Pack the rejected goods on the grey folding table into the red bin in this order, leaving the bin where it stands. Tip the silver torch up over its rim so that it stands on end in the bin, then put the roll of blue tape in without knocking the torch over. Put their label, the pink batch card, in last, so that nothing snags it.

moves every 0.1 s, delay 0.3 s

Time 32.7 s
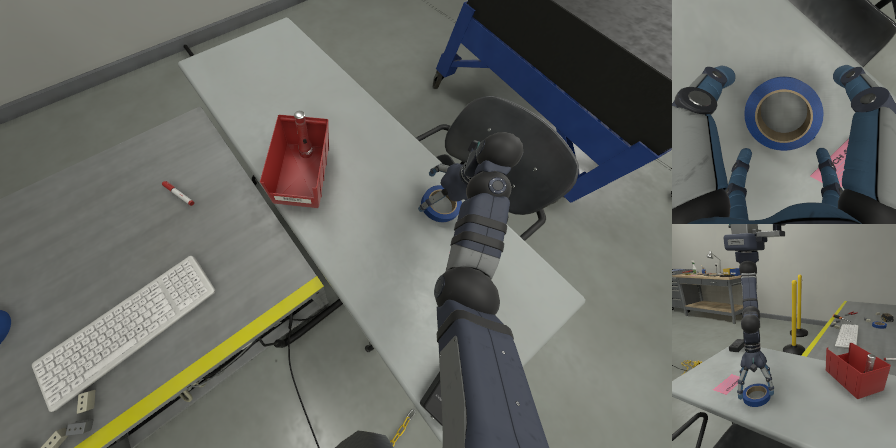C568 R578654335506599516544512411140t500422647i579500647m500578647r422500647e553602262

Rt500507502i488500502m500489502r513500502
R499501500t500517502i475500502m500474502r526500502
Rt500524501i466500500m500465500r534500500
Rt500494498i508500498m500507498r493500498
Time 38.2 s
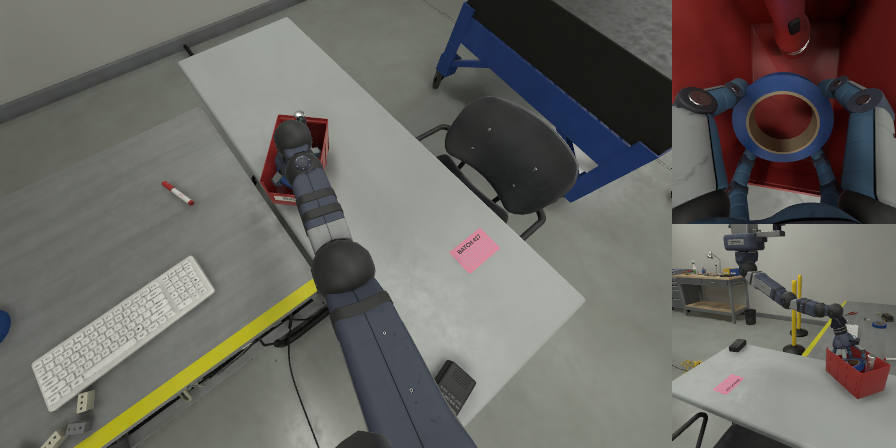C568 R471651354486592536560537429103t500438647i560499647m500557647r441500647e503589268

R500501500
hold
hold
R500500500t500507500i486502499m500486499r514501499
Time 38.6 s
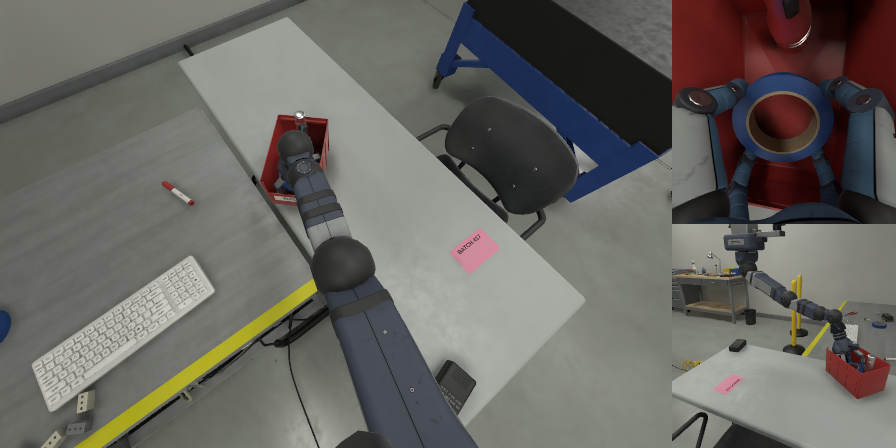C568 R471656354486592537560537429103t500438647i560500647m500557647r441500647e503588269

Rt500499500i500500501m500499500r500500501
Ri501500500m500501500r499500500
hold
Rt500499500i500500499r500500499
Ri501500500m500501500r499500500
Rt500498500m500502500
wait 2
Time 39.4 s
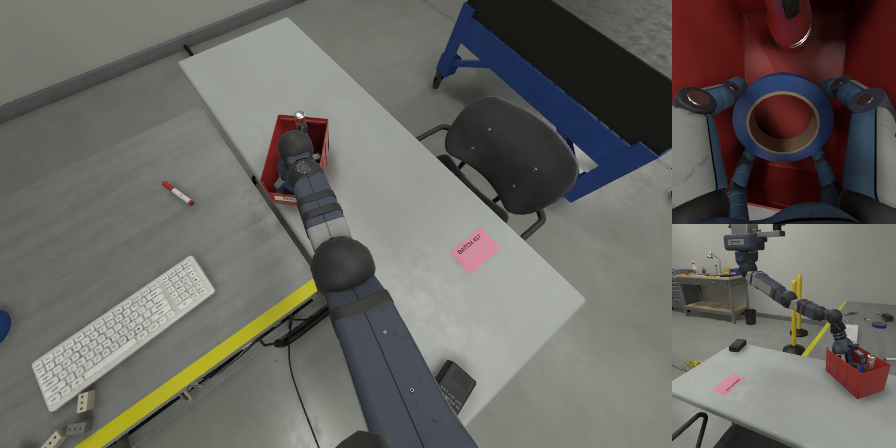C568 R471656354486592537560537429108t500436647i562500647m500560647r438500647e503588269

Rt500501500
Rt500501500
R500495500t500506500i498500500m500498500r502500500
R500484500t500509500i494500500m500494500r506500500
R500469501t500511500i491500500m500491500r509500500
R500455501t500509500i489500500m500489500r511500500
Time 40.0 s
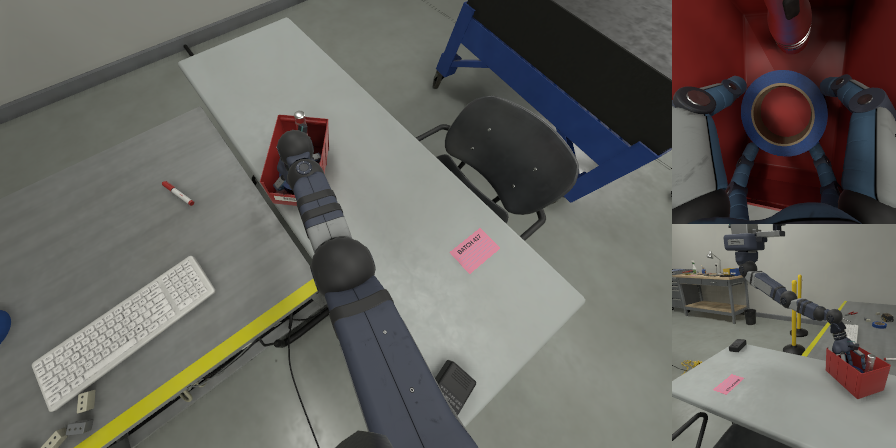C568 R471656354486592537560537429109t500435647i563500647m500560647r437500647e503588269

R500448500502500501500t500506500i489500500m500489500r511500500
R500447500504500501500t500505500i489500500m500488500r511500500
R506451497505500501500t500507500i488500500m500488500r512500500
R521456492506499500500t500509500i488500500m500488500r512500500
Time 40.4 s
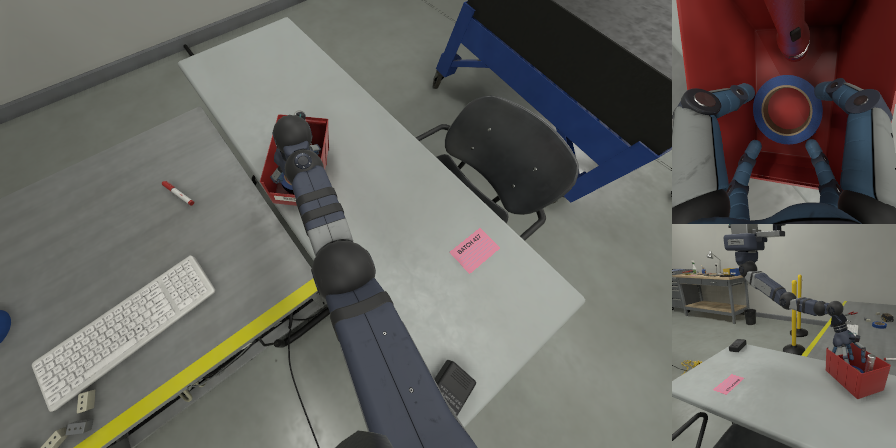C568 R471644354486592537560537429090t500447647i554500647m500552647r446500647e503589268

R539467485505500498500t500510499i488500499m500489499r512500499
R550481481503500497500t500511499i494500499m500494499r506500499
R554492481502502497500t500511500i494500500m500496500r506500500
R556502480502503497500t500505500i496500500r504500500
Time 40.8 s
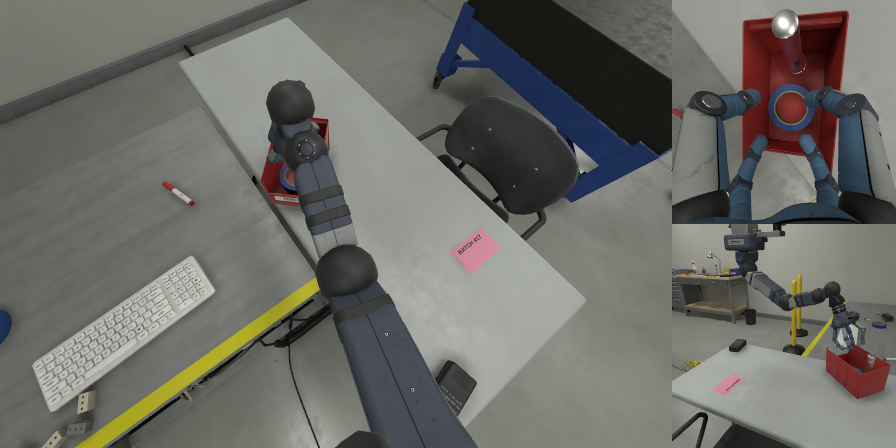C568 R475622353484589544560544433067t500455647i541500647m500538647r460500647e505593267

R557509479503504497500t500504500m500498500
R556513480503506497500t500504499i494500498m500493498r506500498
R556516481503507497500t500501500i499500500m500499500r501500500
R555518481502507497500m500501500
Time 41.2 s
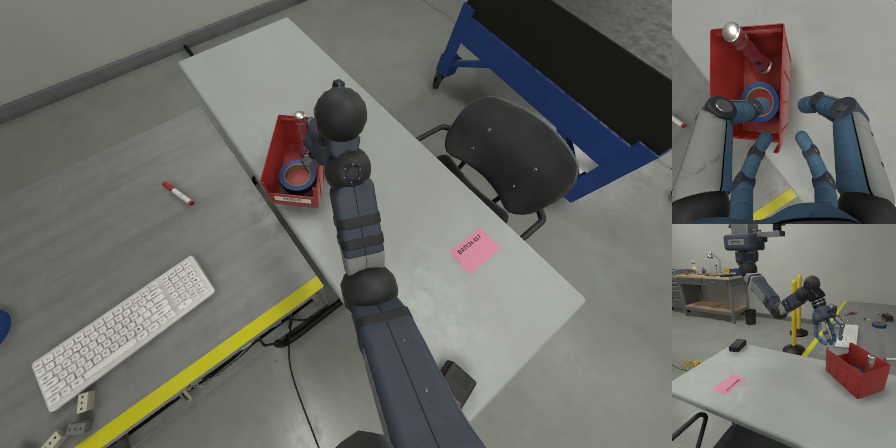C568 R497617345489587549560545434048t500468647i532500647m500532647r468500647e515604263

R554519480502507498500t500499501
R554519481503508498500
R554519481503508497500
R553519480503508497500
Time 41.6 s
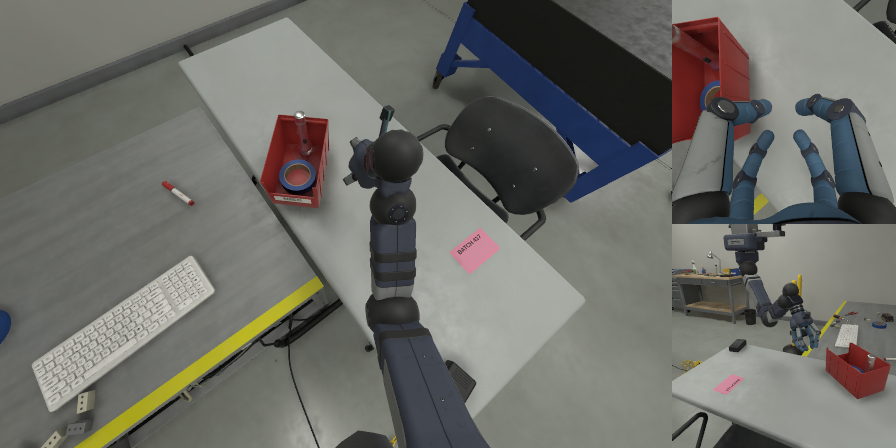C568 R521624337496585553555546431044t500469646i530500646m500529646r471500646e526616254

R553518479502509497500
R554517479502509496500
R554516479502509496500
R553515478502509496500
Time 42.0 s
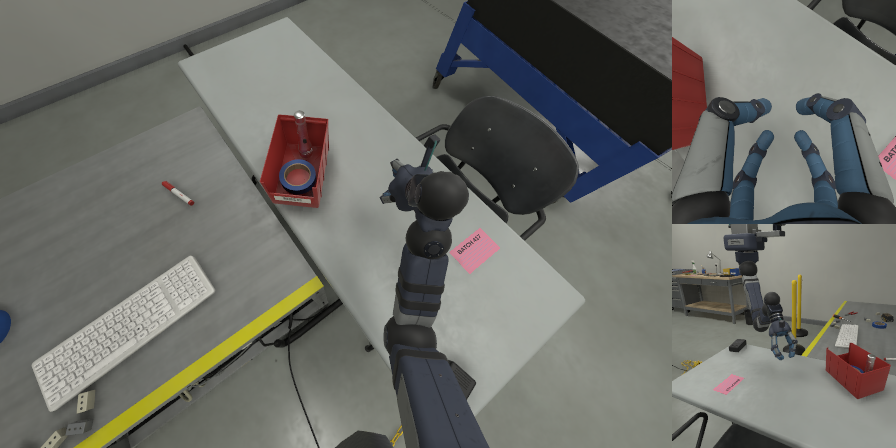C568 R544631329505582557549548427046t500469647i530500646m500530646r470500646e535624243

R553514478501510496500
R554513477501510496500
R554512477501509496500
R553510476500509495500
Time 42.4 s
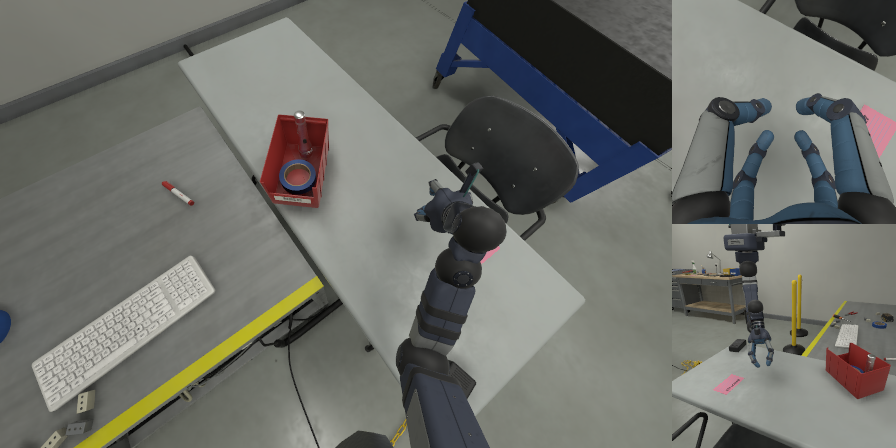C568 R567638320517580558541548423046t500469647i530500646m500530646r470500646e541629233

R549508477500508495500
R539506481500507496500
R526504487500505498500
R514502494
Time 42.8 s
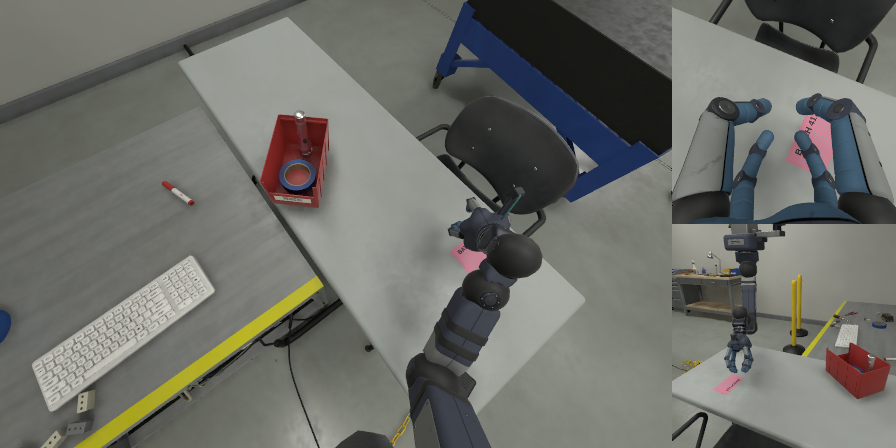C568 R590643310529578556533547418046t500469647i530500646m500530646r470500646e546632226

hold
hold
hold
hold
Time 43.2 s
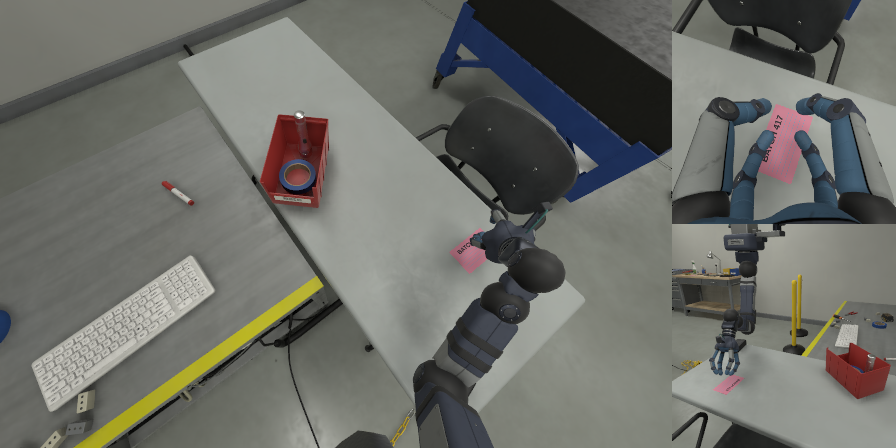C568 R602645305535577554529546416046t500469647i530500646m500530646r470500646e548632224

R500512500497500501500
R500524500495500503500
R500528500495500504500
R498527501497500503500
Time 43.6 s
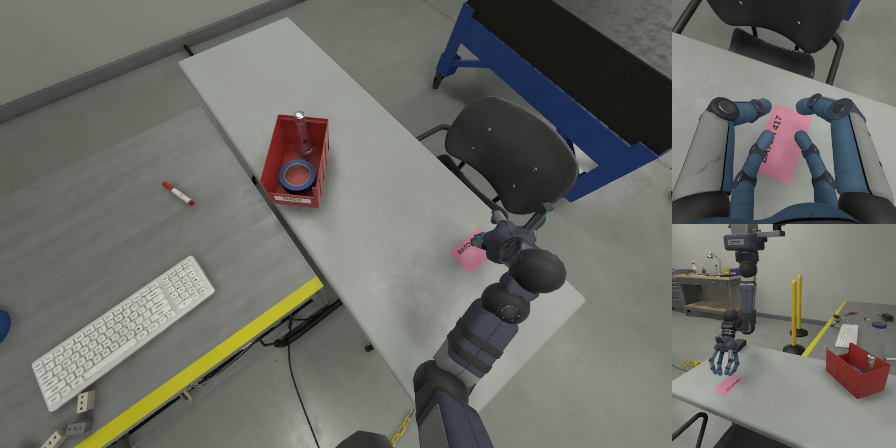C568 R602645305535577554529546416046t500469647i530500646m500530646r470500646e548632223

R499522500498500501500
R500516499
R500508500
hold
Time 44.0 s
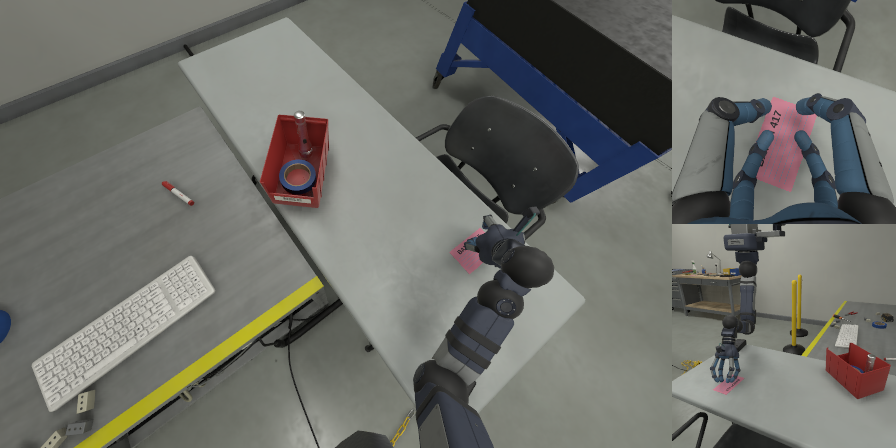C568 R602656305532581549527541413046t500469647i530500646m500530646r470500646e548632223

Rr498501501
Rm498502501r497501501
B500501500
Rm498502502r496501502 B500506500
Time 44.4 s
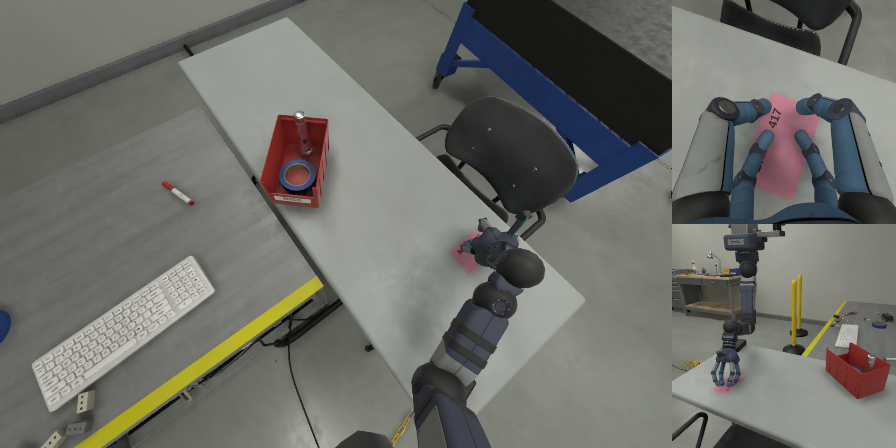C568 R602660305532582548527541413044t500469647i530500646m501529646r472499646e548633222

Rm497503502 B500515500
Rr496502502 B500526500
R497503497r495502501 B500537500
Rm497504501 B500547500
B500554500
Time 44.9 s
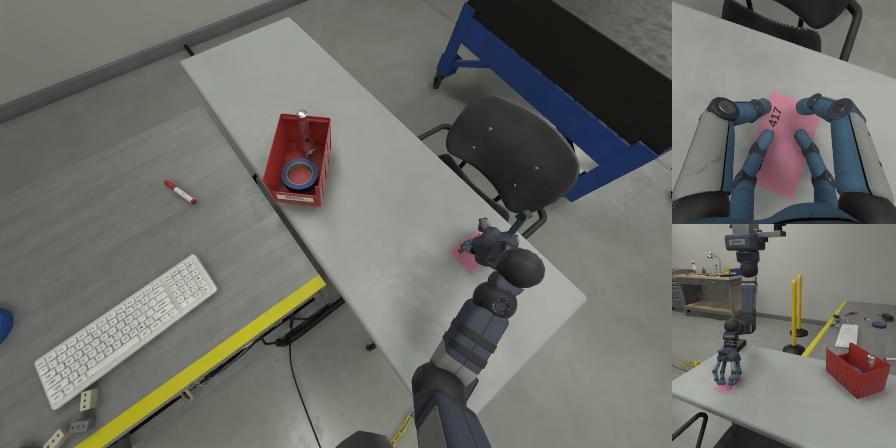C568 R603660305532581548527541413044t500469647i530500646m501529646r471499646e549633223

B500560499
Rm496505501r495503501 B500565499
B500568500
Rr494503502 B500569500
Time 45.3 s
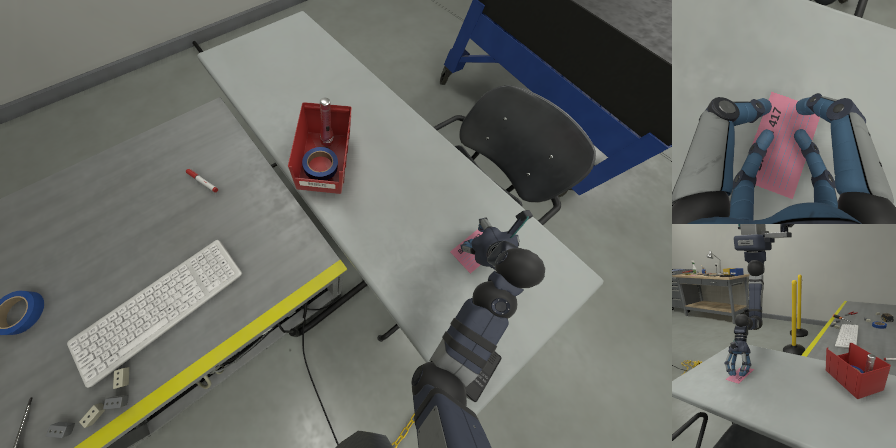C568 R602660305532581548527541413044t500469647i530500646m501529646r471499646e550633224

Rm496505502 B500567500
B500564500
Rm496506502 B500559500
B500553499
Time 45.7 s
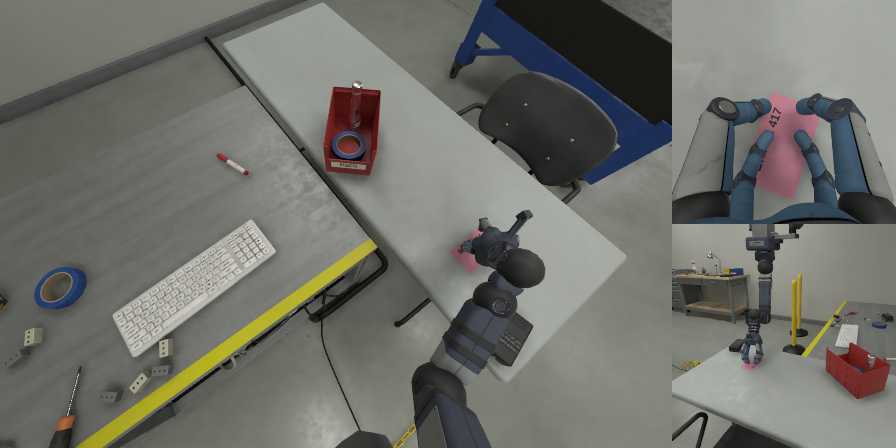C568 R602660305532581548527541413045t500469647i530500646m501529646r470500646e551633225

Rr494503502 B500546499
B500536500
B500526500
Rr493503502 B500515500
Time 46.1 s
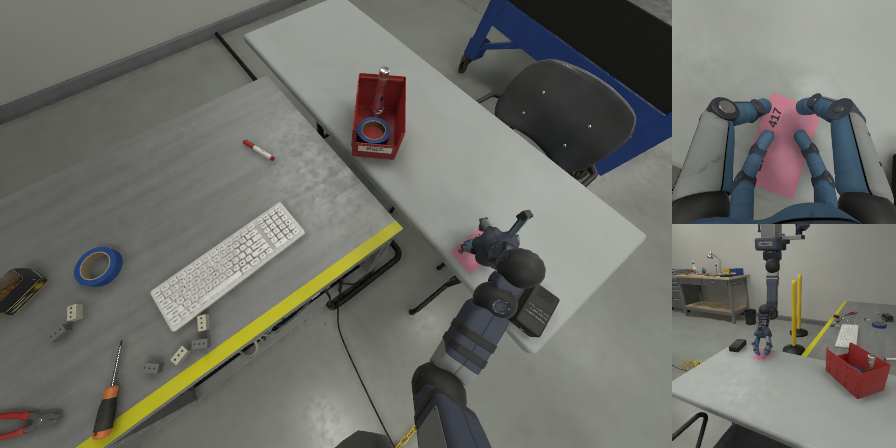C568 R603659305532581548527541413045t500469647i530500646m500529646r470500646e550633224

Rm495507501
hold
Rr493503502
Rm497506502
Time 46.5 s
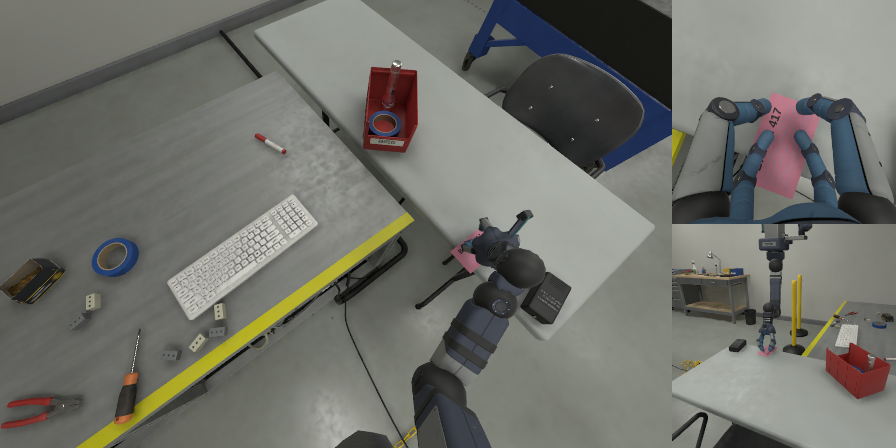C568 R603659305532581549527541413045t500469647i530500646m500530647r470500646e548633223

hold
hold
R494500496500499500500
R489499491r494502502
R486496487502499499500m498505501
